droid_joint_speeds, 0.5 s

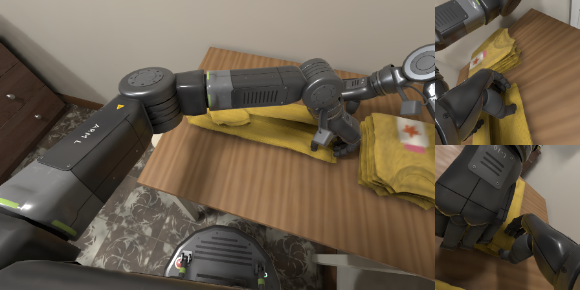R joints 55 48 -35 89 89 -83 -49, 521 -262 21, 0 0 -100, 27 96 0, 40, tips 15 19 124, 21 74 125, 4 75 125, -12 75 122, -28 77 109. L joints 86 -8 -86 74 86 -56 -18, 409 -244 22, 0 0 -100, 10 99 0, 40, tips 15 -19 124, 21 -75 126, 4 -74 125, -12 -75 122, -28 -77 109. Torso joints 191. Base. Camera 140 6 476, 48 7 -87, 12 -99 -2

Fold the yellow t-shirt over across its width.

[-0.02, 0.00, 0.00, -0.01, -0.01, 0.02, -0.02, 0.58, 0.000, 0.000, 0.002, 0.000, 0.000, 0.000, 0.000, 0.000, 0.000, 0.000, 0.000, 0.000, 0.000, 0.000, 0.000, -0.01, 0.00, 0.00, -0.01, 0.00, 0.01, -0.01, 0.58, 0.000, 0.000, 0.000, 0.000, 0.000, 0.000, -0.002, 0.001, 0.000, 0.000, 0.000, 0.000, 0.000, 0.000, 0.000, 0.000, 0.000, 0.000, 0.000]
